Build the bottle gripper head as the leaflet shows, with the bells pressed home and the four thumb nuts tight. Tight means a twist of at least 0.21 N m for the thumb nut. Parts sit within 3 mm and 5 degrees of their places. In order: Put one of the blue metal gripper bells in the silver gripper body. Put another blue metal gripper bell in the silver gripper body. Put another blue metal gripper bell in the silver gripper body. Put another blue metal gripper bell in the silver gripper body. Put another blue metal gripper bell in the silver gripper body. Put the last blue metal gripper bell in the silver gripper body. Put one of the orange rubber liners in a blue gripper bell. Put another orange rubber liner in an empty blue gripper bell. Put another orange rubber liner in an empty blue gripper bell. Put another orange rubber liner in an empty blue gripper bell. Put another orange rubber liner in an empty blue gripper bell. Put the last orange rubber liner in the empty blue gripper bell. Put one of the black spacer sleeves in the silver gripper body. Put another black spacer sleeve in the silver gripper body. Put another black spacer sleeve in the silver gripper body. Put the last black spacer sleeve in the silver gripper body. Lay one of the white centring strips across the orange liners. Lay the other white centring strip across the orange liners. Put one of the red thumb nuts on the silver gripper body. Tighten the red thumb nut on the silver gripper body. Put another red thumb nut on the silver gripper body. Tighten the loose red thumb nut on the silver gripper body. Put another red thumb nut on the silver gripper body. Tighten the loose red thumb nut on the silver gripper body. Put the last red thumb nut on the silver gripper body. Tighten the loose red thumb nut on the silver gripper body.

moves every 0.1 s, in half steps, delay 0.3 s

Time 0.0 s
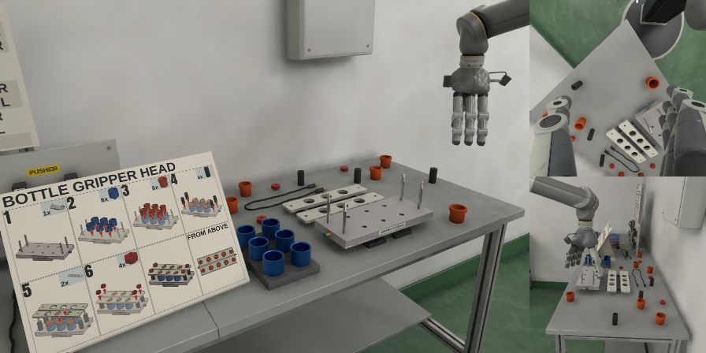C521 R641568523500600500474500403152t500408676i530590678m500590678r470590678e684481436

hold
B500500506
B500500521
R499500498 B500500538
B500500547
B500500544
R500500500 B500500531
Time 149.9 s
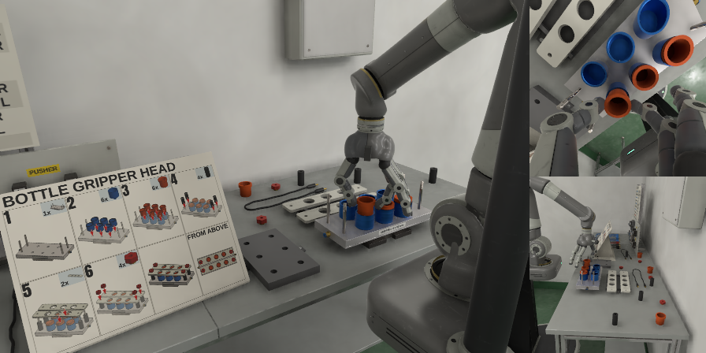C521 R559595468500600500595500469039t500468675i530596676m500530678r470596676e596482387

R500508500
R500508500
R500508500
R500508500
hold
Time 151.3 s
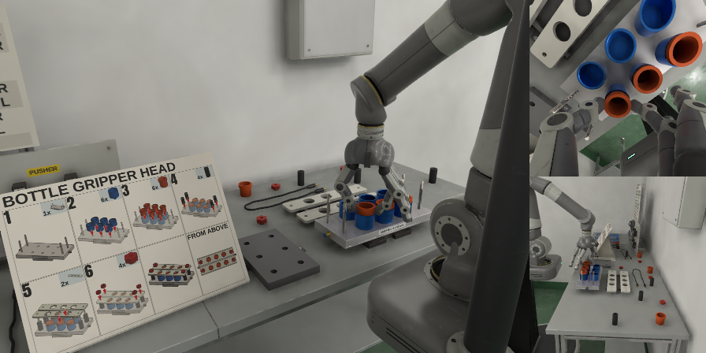C521 R559599468500600500595500469039t500468675i530596676m500530678r470596676e595482389

hold
hold
Rt500505499m500492498
Rt500501500m500499500
Rt500498500m500501500
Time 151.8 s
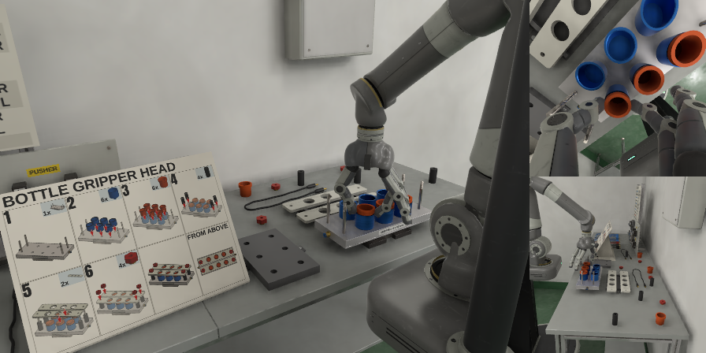C521 R559600468500600500595500469038t500468675i530596676m500530678r470596676e595482390

Rt500497500m500503500
Rt500496500m500503500
Rt500492500i500508496m500508500r500508496
Rt500494500i500517490r500517490
Ri500517490m500505500r500521487
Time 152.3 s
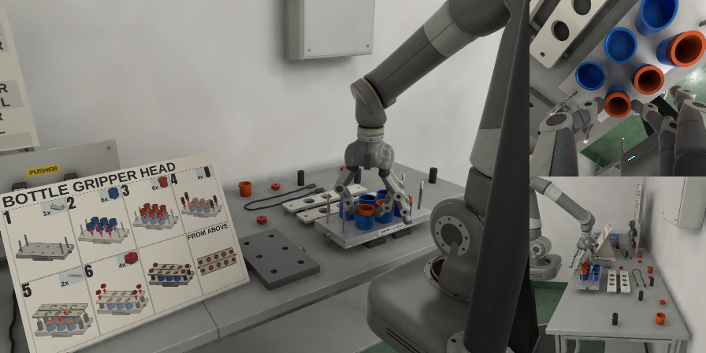C521 R559600468500600500595500469043t500465676i530596676m500532678r470596676e595482390

Ri500516489r500518487
Ri500513490r500513490
Ri500510492
Rt500499500r500504496
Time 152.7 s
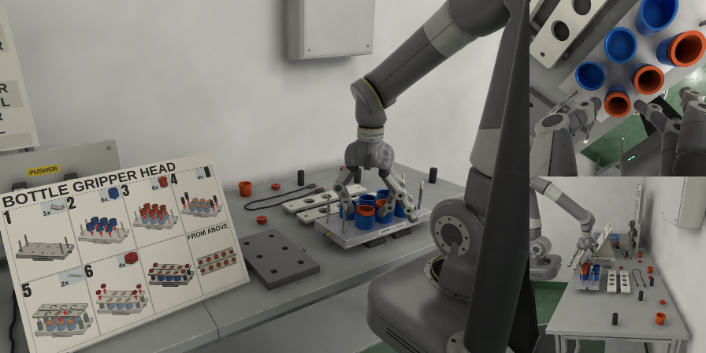C521 R559600468500600500595500469056t500460676i530612667m500539678r470614666e595482390

Ri500503497r500502498
hold
hold
R500496500
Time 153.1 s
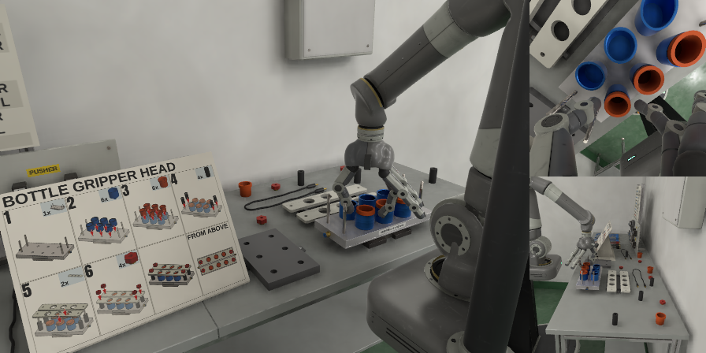C521 R559600468500600500595500469057t500459676i530624658m500539678r470623658e595482390

R500488500
R499474504
R499462512
R500452520
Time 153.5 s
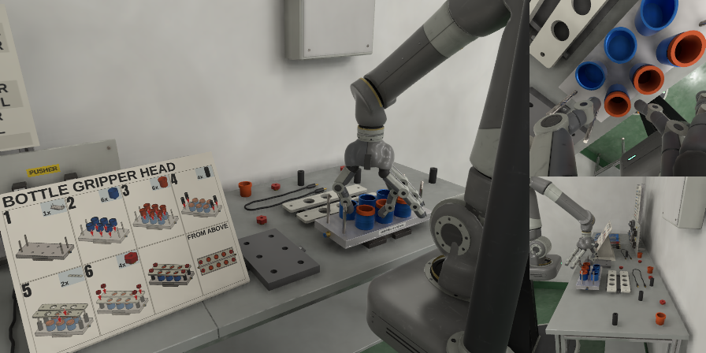C521 R559599468500600500595500469057t500459676i530624657m500539678r470624657e595482389

R502448530
R510454543501498498500
R519466558504496498500t500497500m500503500
R529478570506496499500
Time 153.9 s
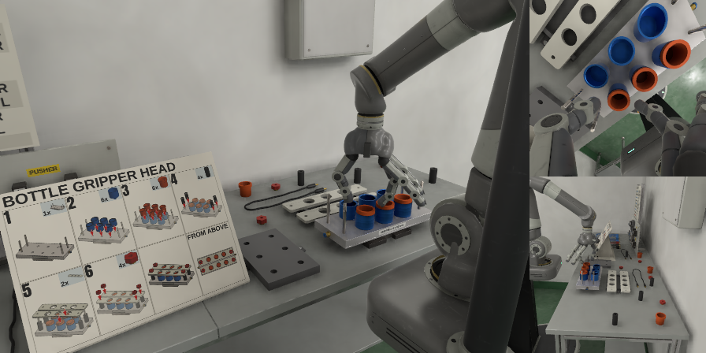C521 R559590471500600500595501469057t500459676i530624657m500539678r470624657e596482388

R537486579506496499500
R541492585506494499500
R541496587506494499500
R547498590506496499500
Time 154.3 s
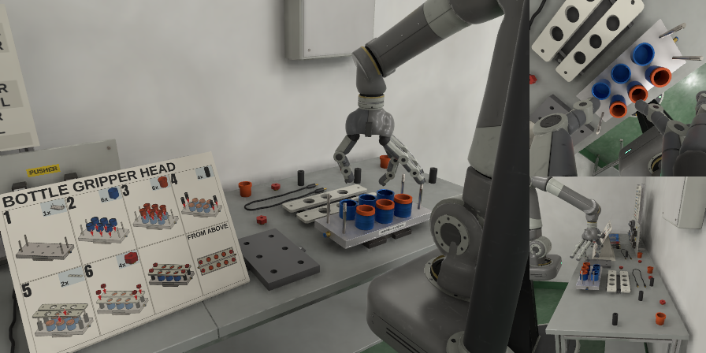C521 R564583484500600503596501472061t500457675i530624657m500541678r470624657e593481396

R550498589508496499500
R547498590508494499500
R544500590508494499500
R543504589508496499500
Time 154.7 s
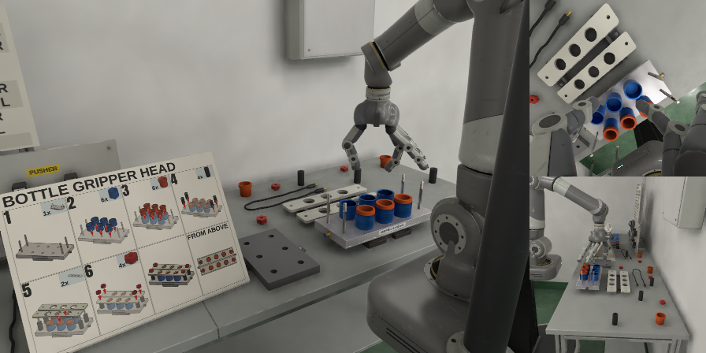C521 R574582504500600506597501476062t500456675i530624657m500542678r470624657e588482409

R539506586508496499500
R538508585507496498500
R535514585507496498500
R535520588508498499500
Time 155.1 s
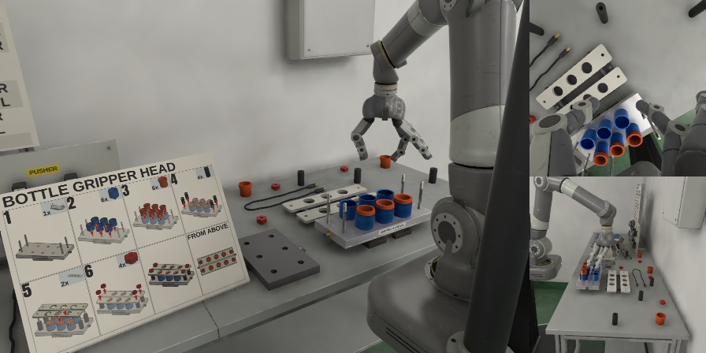C521 R583583524501599511598502480062t500456675i530624657m500542678r470624657e585484424

R537520589508498499500
R540518589508496499500
R539518591508496499500
R536518591508498499500
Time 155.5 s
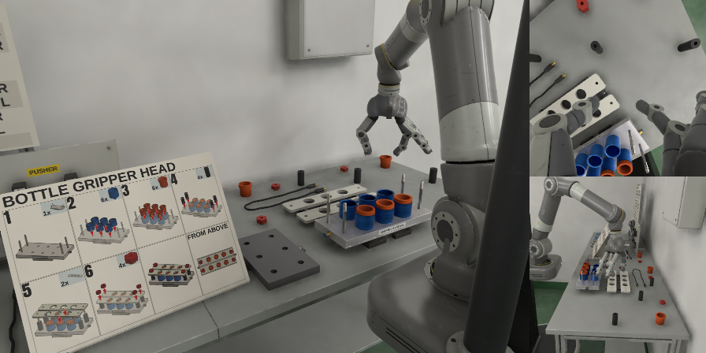C521 R592586543502599515598501483062t500456675i530624657m500542678r470624657e584490441

R533520594508498499500
R533518594508496499500
R534516593508496499500
R536516594508496499500
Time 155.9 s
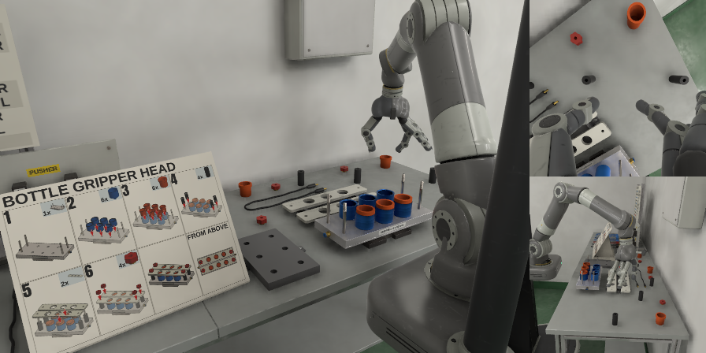C521 R600590563502598519599501485062t500456675i530624657m500542678r470624657e585500458

R534520597508498499500
R529524590508498499500
R524526577508498499500
R519528563
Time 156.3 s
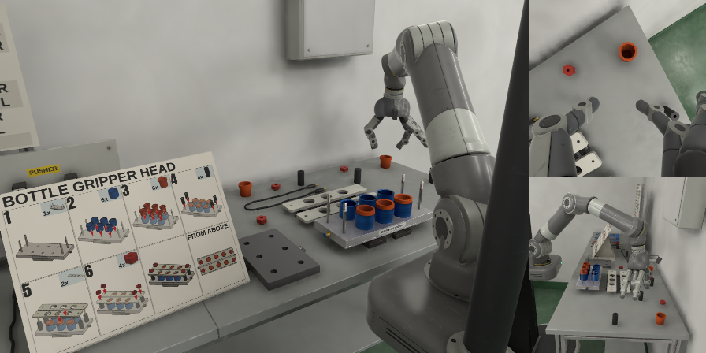C521 R608594584502597523599500488062t500456675i530624657m500542678r470624657e589515474

R514534551504498501500
R512536537
R507532523
R505522514
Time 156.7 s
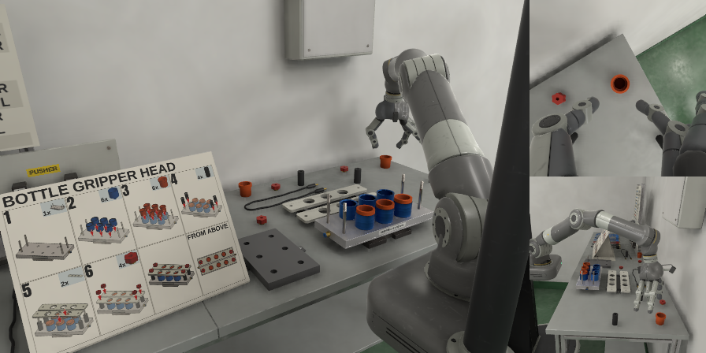C521 R613600600503596526599500490062t500456675i530624657m500542678r470624657e594533486

R504514508
hold
hold
hold
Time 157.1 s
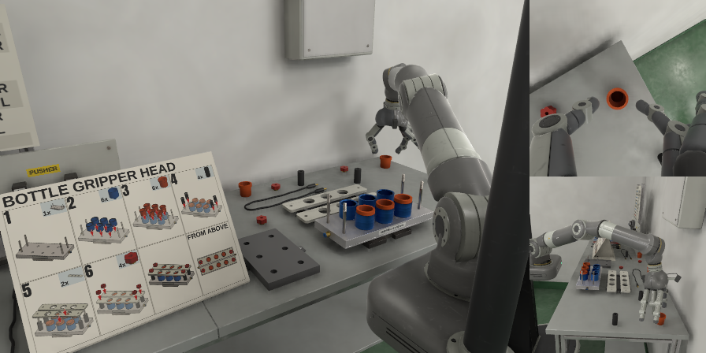C521 R615606605502596527600500490062t500456675i530624657m500542678r470624657e596539489

hold
R500506500
R500514500
R499522502
